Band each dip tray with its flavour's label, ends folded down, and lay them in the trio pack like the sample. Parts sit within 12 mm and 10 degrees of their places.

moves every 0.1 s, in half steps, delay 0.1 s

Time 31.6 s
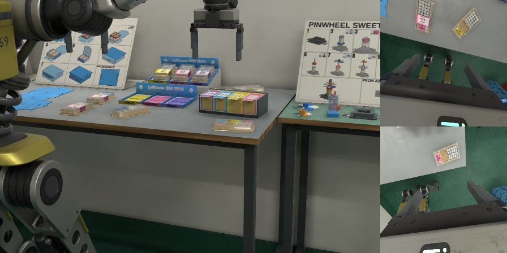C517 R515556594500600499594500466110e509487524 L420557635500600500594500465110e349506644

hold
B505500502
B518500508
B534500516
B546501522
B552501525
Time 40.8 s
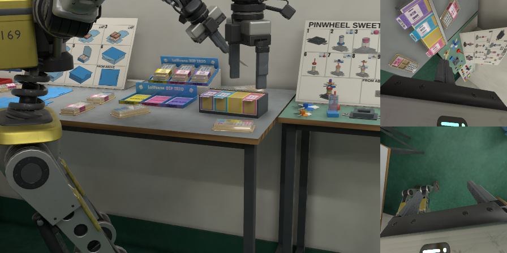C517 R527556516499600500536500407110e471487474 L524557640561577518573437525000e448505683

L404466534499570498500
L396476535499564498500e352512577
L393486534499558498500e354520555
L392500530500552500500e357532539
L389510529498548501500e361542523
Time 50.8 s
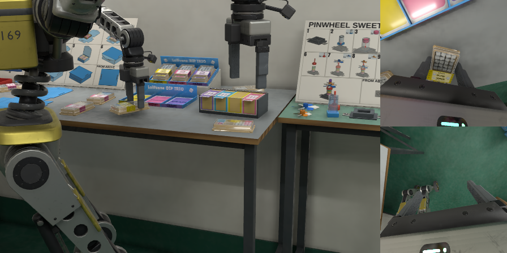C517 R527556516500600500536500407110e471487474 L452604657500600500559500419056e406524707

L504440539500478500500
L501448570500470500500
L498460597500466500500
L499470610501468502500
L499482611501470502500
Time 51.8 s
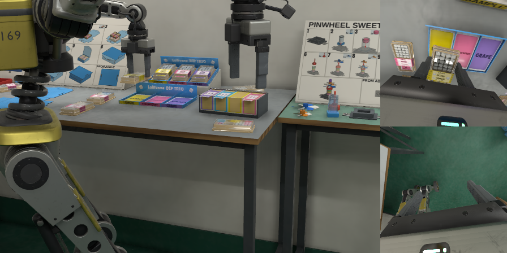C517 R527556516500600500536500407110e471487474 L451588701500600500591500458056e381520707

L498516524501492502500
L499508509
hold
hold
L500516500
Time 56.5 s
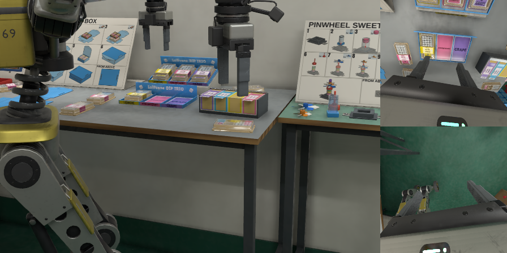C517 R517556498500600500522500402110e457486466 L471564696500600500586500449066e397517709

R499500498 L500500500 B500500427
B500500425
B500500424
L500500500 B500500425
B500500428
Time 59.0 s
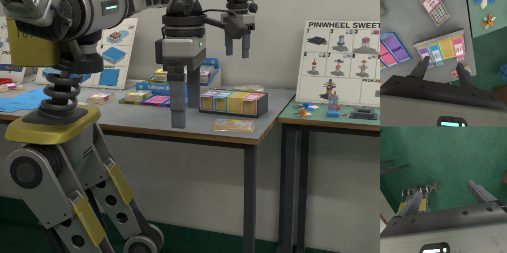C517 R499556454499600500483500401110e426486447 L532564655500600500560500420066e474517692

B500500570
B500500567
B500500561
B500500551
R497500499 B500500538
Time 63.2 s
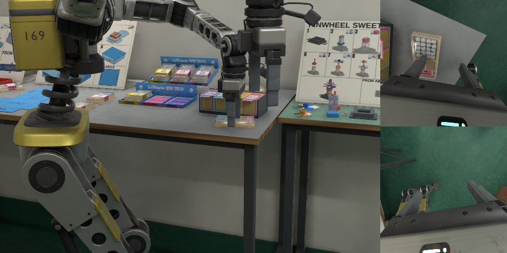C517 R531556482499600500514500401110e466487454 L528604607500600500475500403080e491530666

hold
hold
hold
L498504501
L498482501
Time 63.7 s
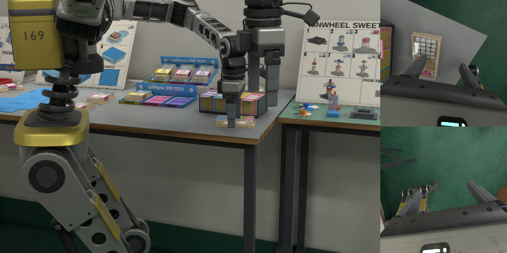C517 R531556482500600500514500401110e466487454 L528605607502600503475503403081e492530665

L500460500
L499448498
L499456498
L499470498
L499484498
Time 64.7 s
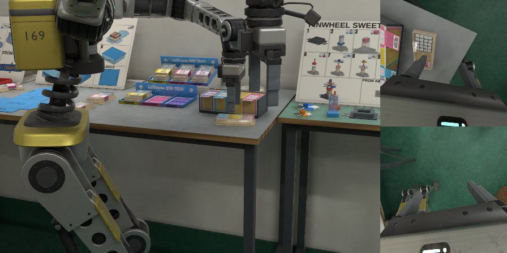C517 R531556482499600500514500401110e466487454 L528594607500600500475500403080e491525667

L488512558500494500500
L491514555500494500500
L492524548
L495530538500498500500
L500536522
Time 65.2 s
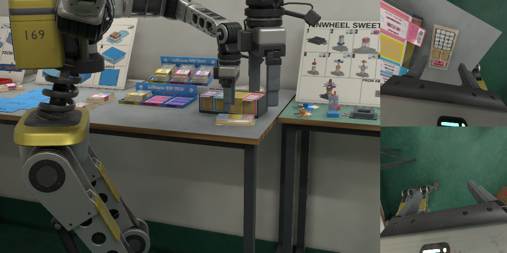C517 R531556482499600500514500401110e466487454 L525598621500600500479500402076e484525676

L501540508
L500538500
L501532497
L501516497
L500504500
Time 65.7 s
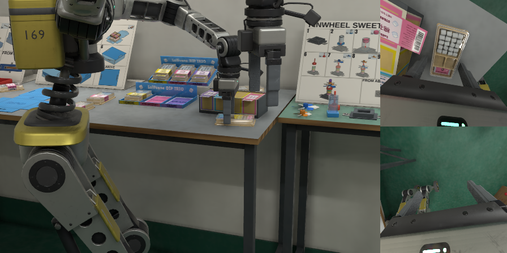C517 R531556482499600500514500401110e466487454 L525608623500600500480500402076e483529677

hold
hold
L500500500500498500477
hold
hold
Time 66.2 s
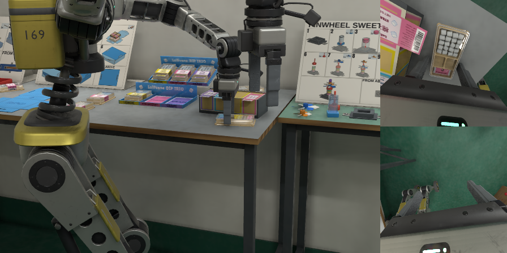C517 R531556482499600500514500401110e466487454 L525608623500600500480500402056e483530677

hold
L501498497
L498482484500500500496
L497462469500496500500
L495448463500484500500
L498444467500468500500
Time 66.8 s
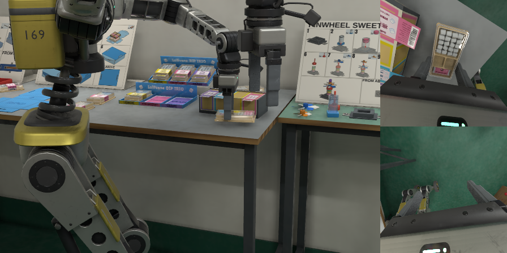C517 R531556482499600500514500401110e466487454 L525604619500600500482500402056e484528676

L503440469500450500500
L506438470501434502500
L506444470501428502500
L505454473500424500500
L507468478500424500500e511480485
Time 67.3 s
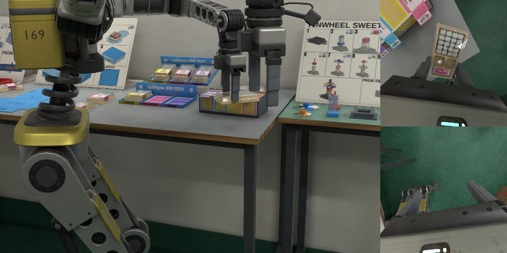C517 R531556482499600500514500401110e466487454 L526587610500600500537500407056e488522671

L512478481500424500500
L513488482500426500500
L510498486500426500500
L507508491499424498500
L507516497499424498500
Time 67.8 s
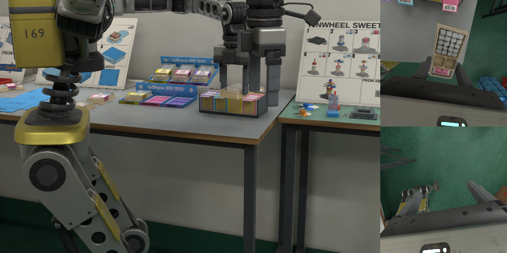C517 R531556482499600500514500401110e467486454 L528583605499600500589501454056e491520667

L506528504500424500500
L504538509500426500500
L499544515500430500500
L495548521500436500500
L495546521500450500500
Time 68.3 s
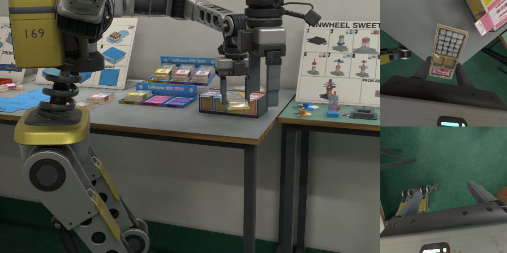C517 R531556482499600500514500401110e466486454 L529592607500600500598500521056e491525667

L494542517500466500500
L495542508500482500500
L497544503
L499542498500498500500
L500534500
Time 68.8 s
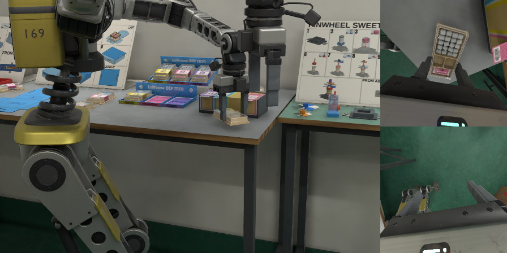C517 R531556482500600500514500401110e466486454 L528603610499600500591501542056e489531669

L500518500
hold
hold
L500500500500500500519
hold
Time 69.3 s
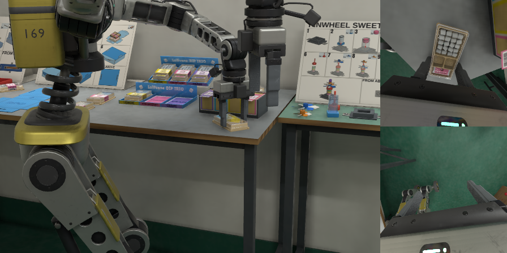C517 R531556482499600500514500401110e466486454 L528608610500600500591500542058e489533668

hold
hold
L500496500e503490501
L500476500
L503452501501500497460
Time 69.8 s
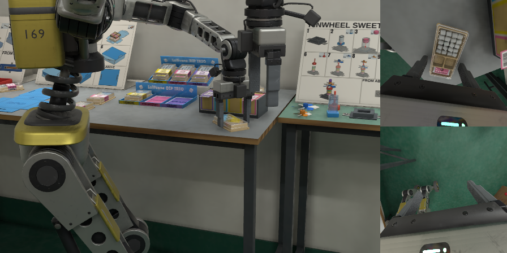C517 R531556482499600500514500401110e466486454 L528607610500600500591500542075e489532668

L504438505502496495460
L507434506503490492460
L518438514510476481490
L529446525519464471500
L533456541526456467500
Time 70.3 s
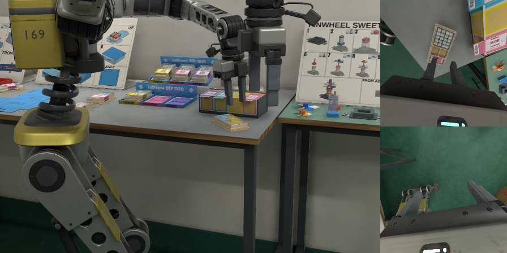C517 R531556482499600500514500401110e466486454 L530592612508600504586491550033e489524671

L529466549530452465500
L523480549530454467500
L518490542532458471500
L510498533528464479500
L504502522524470484500
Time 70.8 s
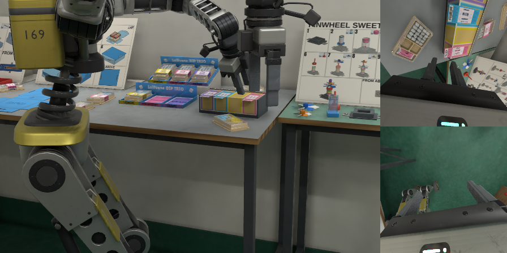C517 R531556482499600500514500401110e466486454 L538584625529586541548450572033e491519667

L501506515517480489500
L500504506512488493500
L499502503
hold
hold
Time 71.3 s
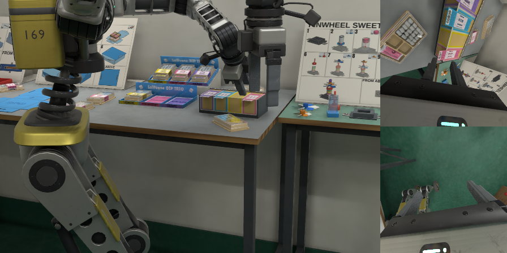C517 R531556482499600500514500401110e466486454 L538585628529579555534438571033e495520661

L504516509
L508530516
L512534519
L511530517
L508526514
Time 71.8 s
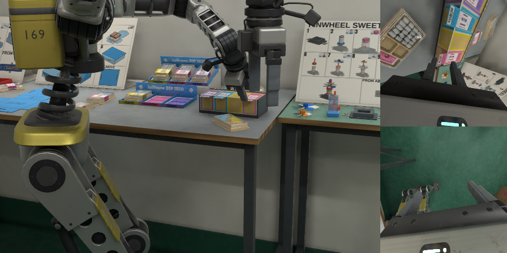C517 R531556482499600500514500401110e466486454 L540590631528579555534438571033e494523662

L507518512500500500500
hold
L501502502
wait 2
L500500500500500500467
hold
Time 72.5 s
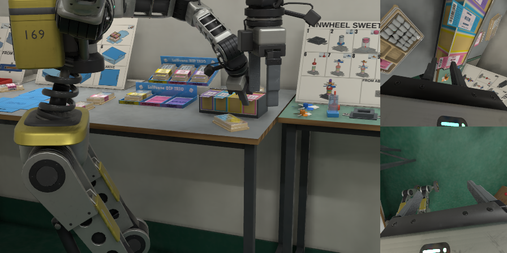C517 R531556482499600500514500401110e466486454 L541594633528579555534438571033e494525663

hold
hold
L498486501
L498460501
L498436501
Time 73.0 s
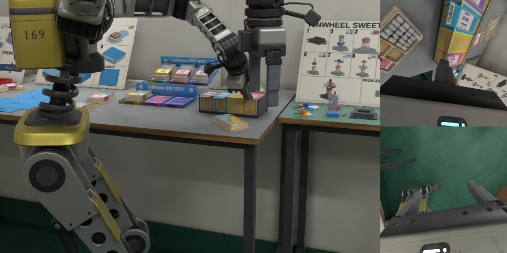C517 R531556482499600500514500401110e466486454 L541591633528579555534438571000e494524663

L498424501
L498420501500504500500
L500418500502510499500
L497430486504528499500e488452513
L490450463506550498500
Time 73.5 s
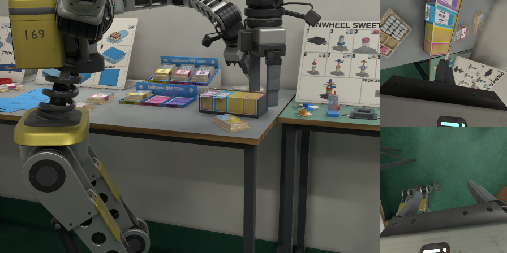C517 R531556482499600500514500401110e466486454 L541571633532578553538438568000e492514666

L476484443507560495500
L460524428507560495500
L452552429505554496500
L454566440502542495500
L463560458500526496500
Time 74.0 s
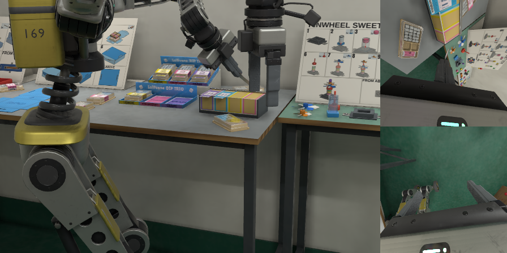C517 R531556482499600500514500401110e467486454 L533572618557574536562433540000e491511667

L474546476502516499500
L485528489500508500500
L493512494
hold
hold
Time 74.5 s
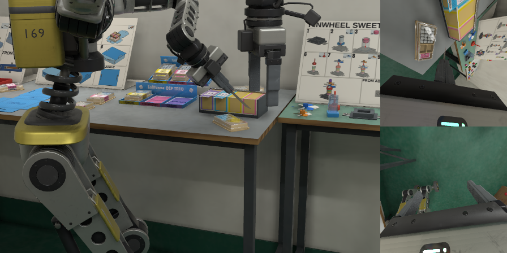C517 R531556482499600500514500401110e466486454 L526582611563573527566432531000e493517664

hold
L498520501
L496540500
L492548497500502500500
L488548496
L483544494
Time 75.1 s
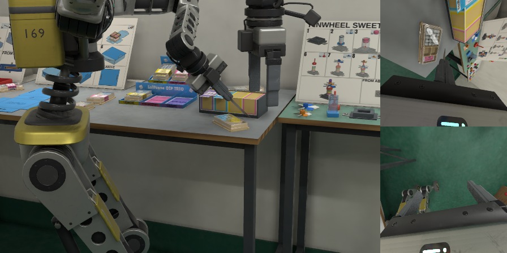C517 R531556482499600500514500401110e466486454 L525589611563573527566432530000e494521663

L479540491e509524478
L481532490e507520480
L486526492
L490524495
L492522497
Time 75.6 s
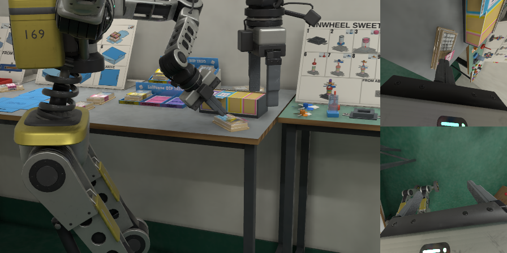C517 R531556482500600500514500401110e466486454 L521599609563573527566431530000e495528659

L495510498
L497504499
hold
L500500500
L500498500500500500514
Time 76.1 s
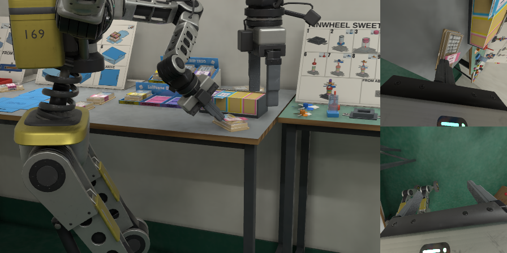C517 R531556482499600500514500401110e466486454 L520602608563573527566432530000e495530658

L500498500500500500512
L500500500
hold
L500500500
L490490497
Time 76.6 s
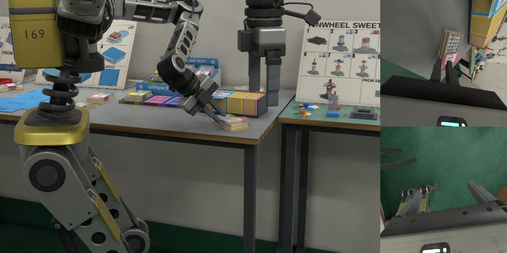C517 R531556482499600500514500401110e466486454 L520602608563573527566432530012e495530658

L482478492501500502500
L485476493497500510500
L493478498492498518504
L508484505487498533500
L519488510481498546500
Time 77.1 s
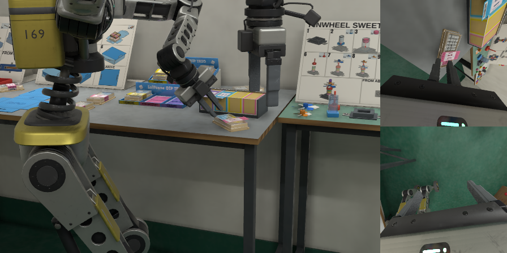C517 R531556482499600500514500401110e466486454 L517597607555580524573440533016e495527660

L531494514477498552500
L538502516476500554500
L538508516476500550500
L529514515479500540500
L517514511485500529500
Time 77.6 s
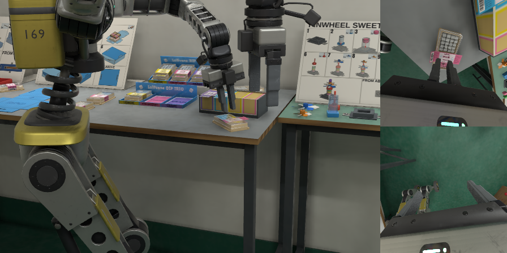C517 R531556482499600500514500401110e466486454 L526597611512599506590486542016e489522671

L511510507493500520500
L505506502497500510500
hold
hold
L497512499
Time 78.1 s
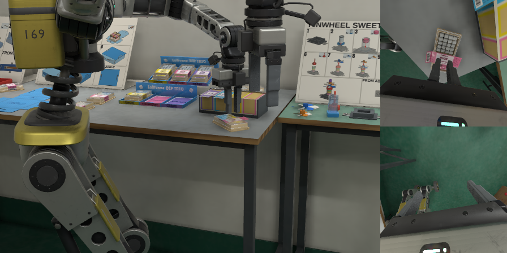C517 R531556482499600500514500401110e466486454 L528599612500600500591500542016e489524670

L499524498
L500528500500502500500
L500524500
L500514500
hold
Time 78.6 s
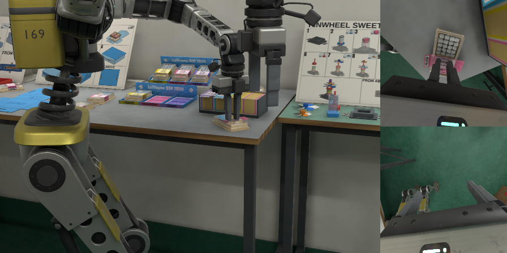C517 R531556482499600500514500401110e466486454 L527604612500600500591500541016e489527670

L500492500
L498484501500500500540
L500486500500500500540
L499496498500500500540
L499500498500500500520
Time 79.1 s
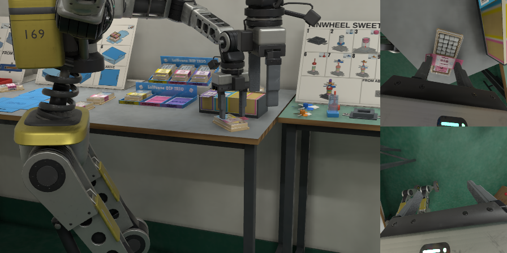C517 R531556482499600500514500401110e466486454 L527602612500600500591500541054e489526670

hold
hold
L500502500
L501510502
L501520502
L500522500
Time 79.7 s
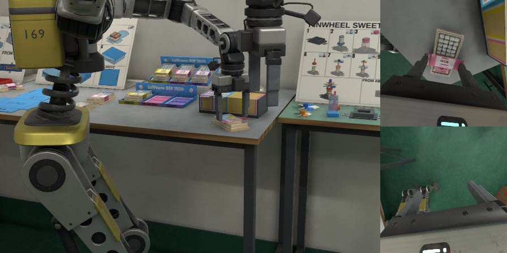C517 R531556482499600500514500401110e466486454 L527604612500600500591500541074e489527670

L501520497
L501512497
hold
L500500500
L498500501500500500491
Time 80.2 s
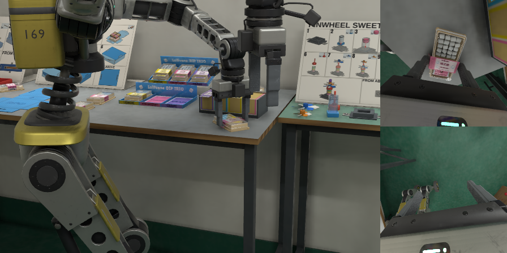C517 R531556482499600500514500401110e466486454 L527607612500600500591500541074e489529669

hold
L500500500
hold
L495500510500500500505
L485498527
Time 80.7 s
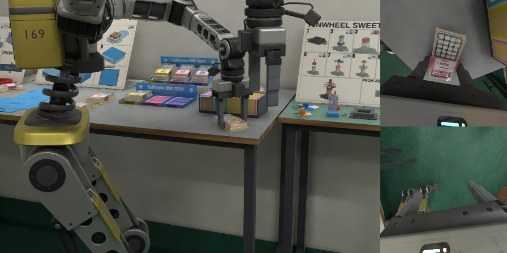C517 R531556482499600500514500401110e466486454 L527607612500600500591500541065e489529669

L482496537
L485498534e480488527
L491500522
hold
hold
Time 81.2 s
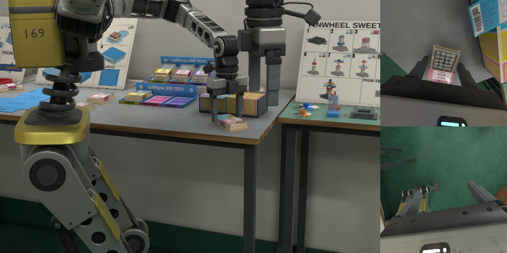C517 R531556482500600500514500401110e466486454 L524607619500600500591500541070e485527675

hold
L500500500500500500483
hold
hold
hold
L500486500
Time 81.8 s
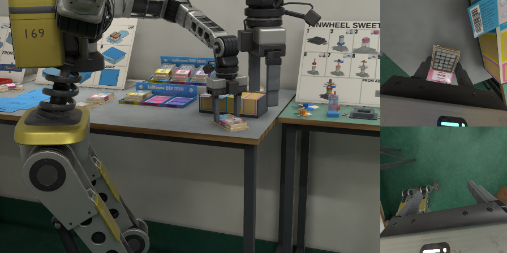C517 R531556482499600500514500401110e466486454 L524607619500600500591500541056e485527675

L502458499
L502434499500506500500
L504424499500516500500
L493422515500528500500
L471424547500536500500
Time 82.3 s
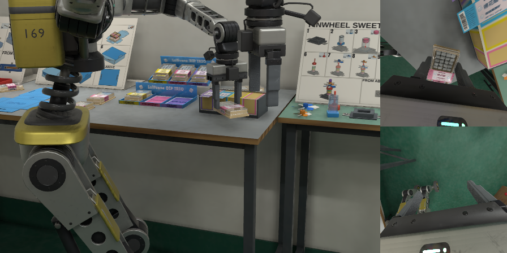C517 R531556482499600500514500401110e466486454 L524594619500600500593499536056e484521677

L450436577499536503500
L438454592499530503500
L434470596501524502500
L430480597500520500500
L431486599501518502500
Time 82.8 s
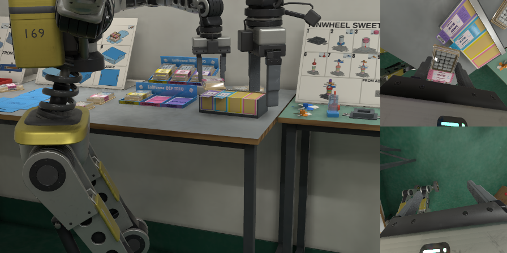C517 R531556482499600500514500401110e466486454 L513580636500600500600500510056e464515693

L431490601501516502500
L432494598503516501500
L434498596502514499500
L433502594500514500500
L432508592501516502500e390520492
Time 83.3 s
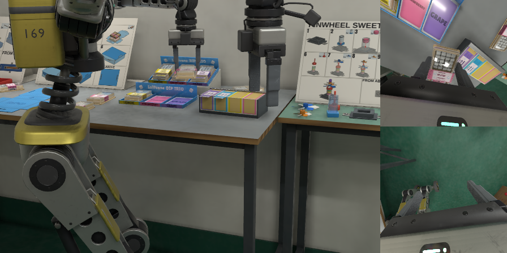C517 R531556482499600500514500401110e466486454 L493577665501600500600499492056e430518702

L432518592501518502500e397522483
L433528594501518502500e405520476
L437538588500520500500
L448548573502522499500
L463550555503520501500
